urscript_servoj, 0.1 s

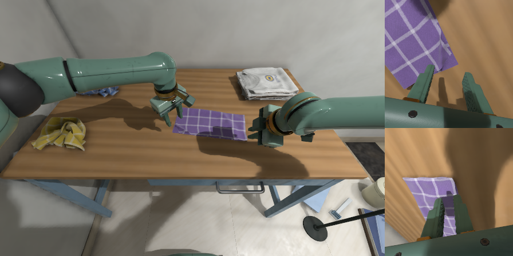R joints 112 54 -120 124 73 -62 17, 506 -204 867, 44 17 -88, -89 15 -42, 16. L joints 100 19 -100 79 116 -88 129, 574 66 864, 7 -7 -100, -67 74 -10, 44. Torso joints 255. Base. Head 0 50. Camera 179 0 1284, 64 0 -77, 0 -100 0
servoj([1.9618, 0.9422, -2.0991, 2.1695, 1.2722, -1.0771, 0.2917]) # right
rq_move(218) # right
servoj([1.7520, 0.3247, -1.7444, 1.3840, 2.0180, -1.5445, 2.2500]) # left
rq_move(152) # left
set_torso([0.255])
set_base([0.000, 0.000, 0.0000])
set_head([-0.0013, 0.8738])

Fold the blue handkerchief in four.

servoj([1.9611, 0.9402, -2.0989, 2.1681, 1.2720, -1.0772, 0.2923]) # right
servoj([1.7510, 0.3247, -1.7440, 1.3822, 2.0181, -1.5441, 2.2481]) # left
set_base([0.001, 0.001, 0.0000])
